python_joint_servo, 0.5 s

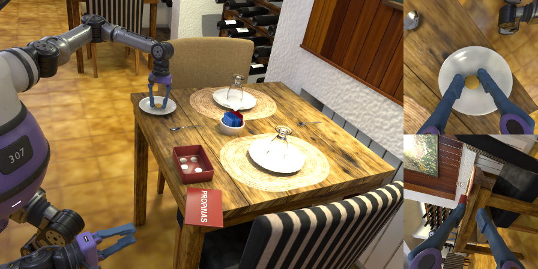R joints 23 25 -31 95 -80 28 -154, 578 -61 2, 56 83 0, 0 0 -100, 22. L joints 74 101 -76 107 104 -82 -65, 344 532 29, 7 -20 -98, -94 -34 0, 29. Torso joints 71. Camera 885 -554 696, -25 80 -55, 92 37 12
right.servo_j([0.401, 0.432, -0.548, 1.652, -1.405, 0.482, -2.687])
right.gripper.move(0.022)
left.servo_j([1.286, 1.762, -1.319, 1.861, 1.808, -1.439, -1.135])
left.gripper.move(0.029)
torso.move(0.071)

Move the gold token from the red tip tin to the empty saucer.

left.servo_j([1.280, 1.761, -1.327, 1.862, 1.804, -1.423, -1.137])
left.gripper.move(0.039)
